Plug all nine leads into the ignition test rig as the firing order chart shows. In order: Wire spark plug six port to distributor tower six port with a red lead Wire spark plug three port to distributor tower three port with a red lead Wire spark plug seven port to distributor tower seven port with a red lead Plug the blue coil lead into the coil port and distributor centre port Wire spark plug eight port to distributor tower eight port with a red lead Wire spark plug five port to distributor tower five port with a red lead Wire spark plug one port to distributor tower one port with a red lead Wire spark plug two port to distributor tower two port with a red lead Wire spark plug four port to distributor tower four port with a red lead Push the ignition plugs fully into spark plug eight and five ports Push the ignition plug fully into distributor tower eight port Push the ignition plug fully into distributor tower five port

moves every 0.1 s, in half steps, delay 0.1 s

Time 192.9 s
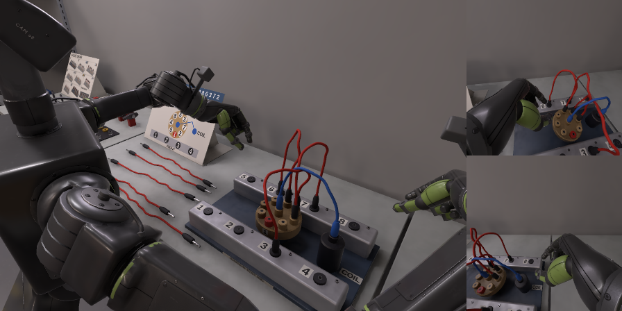C531 R574577343464578551579496561013t515527625i515567625m506544573r490540566l478540559e516586285 L501578408550581468444501417012t515472624i515433625m507457574r490460566l479461559e434560470

R504480494m500500501 L487480506e488466504
L495494503501500502500
hold
hold
R496496502
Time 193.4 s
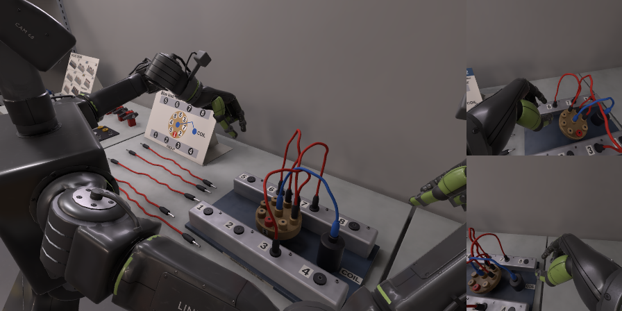C531 R575574342466580549578496562013t515527625i515567625m506543574r490540566l479540559e517584286 L499575409547583470444502417012t515472624i515433625m507457574r490460566l478461560e432556470

hold
hold
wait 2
L496500500 B497501502
B490503506
B478506511
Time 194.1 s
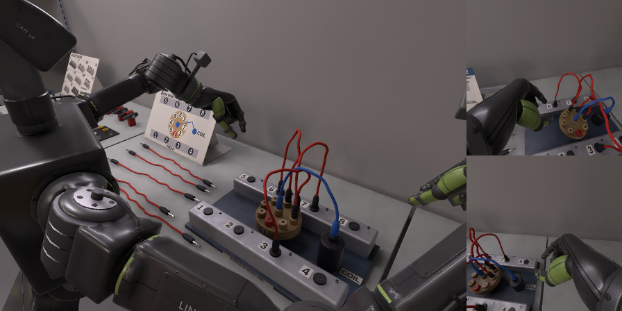C531 R575574342465580549578496563013t515527625i515567625m506543574r490540566l479540559e516584286 L498576409547583470445501417012t515472624i515433625m507457574r490460566l478461560e431556470

L488494499 B467510517
B457513522
B449515526
R496498500 B443516530
B441517532
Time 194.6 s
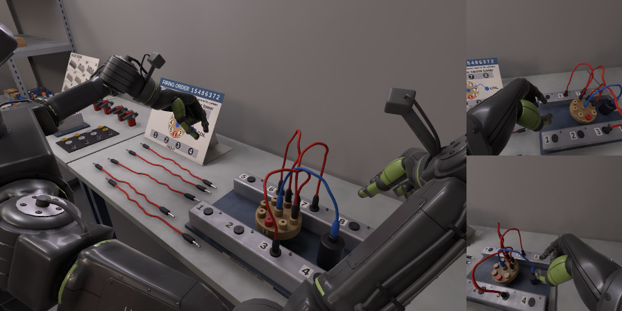C531 R550573349461580545572495569013t515527625i515567625m506543574r490540566l479540559e497584287 L467575408550583474453502412012t515472624i515433625m507457574r490460566l478461560e395556463

B439517532
B440517531
B443516530
B449515527
B456513523
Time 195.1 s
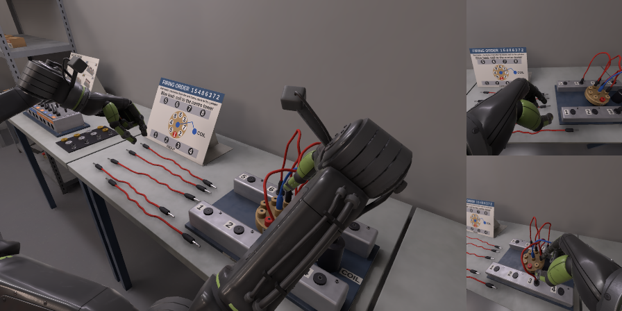C531 R519574353456580541563495577013t515527625i515567625m506543574r490540566l479540559e474583287 L430575403553583481463502407012t515472624i515433625m507457574r490460566l478461560e353556449

B465510518
B476507513
B488504507
hold
hold
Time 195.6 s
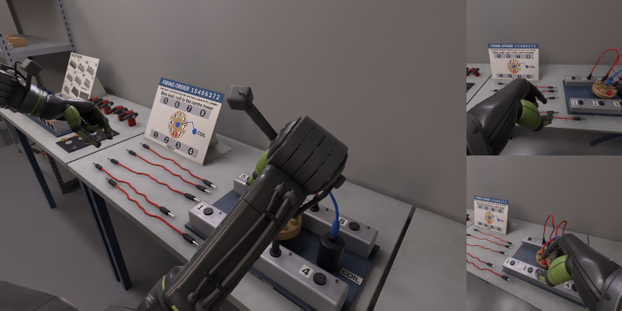C531 R507573354455580539560495580013t515527625i515567625m506543574r490540566l479540559e466583287 L416575400554583483467502406012t515472624i515433625m507457574r490460566l478461560e338556443

hold
hold
hold
hold
hold
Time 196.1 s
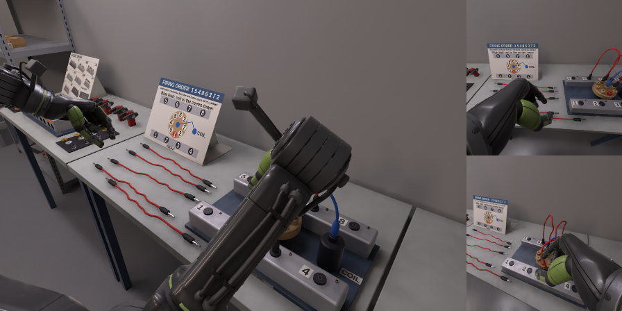C531 R508574355455580539560496580013t515527625i515567625m506543574r490540566l479540559e466584286 L417575401553583483467502406012t515472624i515433625m507457574r490460566l478461560e338556443

hold
hold
hold
R485500510497500495500 L486500512502502504500
R470504521495500489500 L476504528504502509500
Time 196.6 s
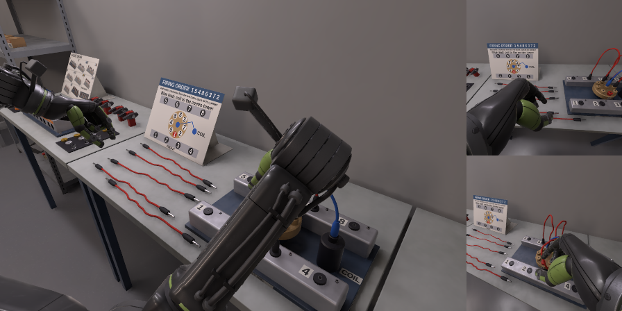C531 R508574356456581538560495580013t515527625i515567625m506543574r490540566l479540559e466584286 L417576402552584483466502406012t515472624i515433625m507457574r490460566l478461560e336556443

R451508542490502485500 L461510553506504517500
R438512560486502480500 L449516572509506522500
R429518568483502475500 L441520583511508526500
R426520572482502473500 L435522586513508527500e424504517
R425522568482502473500 L438522586514508529500e427504514
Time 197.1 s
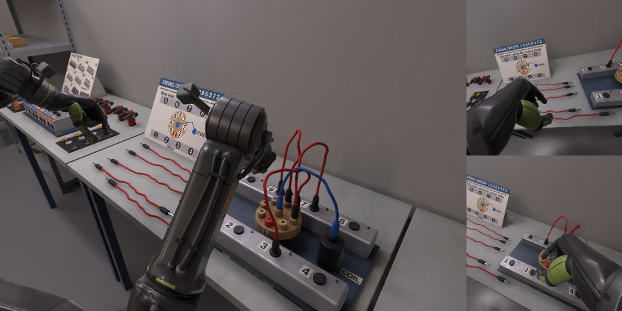C531 R494579369472592528560494580013t515527625i515567625m506543574r490540566l479540559e465587287 L405580419535593487461502408012t515472624i515433625m507457574r490460566l478461560e323558448

R422524568482502473500 L442522586514508529500e435502508
R418526569480502474500 L441522585514508529500
R417528572480502474500 L439522584514508529500
R418530574480502474500 L438530582514508529500
R420536573479502475500 L440536581516508528500
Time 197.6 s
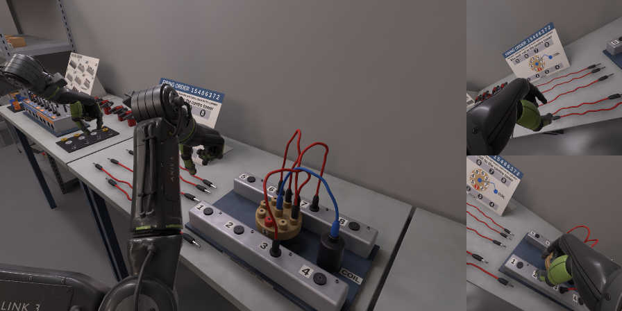C531 R474587388496599511560493579013t515527625i515567625m506543574r490540566l479540559e466588302 L387587443508600498454502411012t515472624i515433625m507457574r490460566l478461560e304560450

R421540570479502475500 L445542578517508530500
R422544568479502475500 L450548576517508530500
R429554564479502475500 L454556570518508527500
R433564560479500475500 L457564566518508527500e474516497
R442572549480500477500 L458572559518508527500
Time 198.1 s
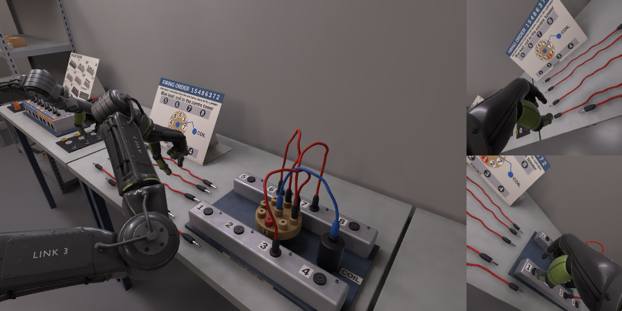C531 R454601407520597490561495579013t515527625i515567625m506543574r490540566l479540559e461589328 L372602465481597514446501416012t515472624i515433625m507457574r490460566l478461560e293565450

R452580537480502477500 L461576553517508525500
R460586528478502478500e460516555 L468586547517508525500
R465590524478502478500 L470590544519508524500
R469588520480502478500 L474588537519508524500
R471584514482502482500 L477582534517506521500
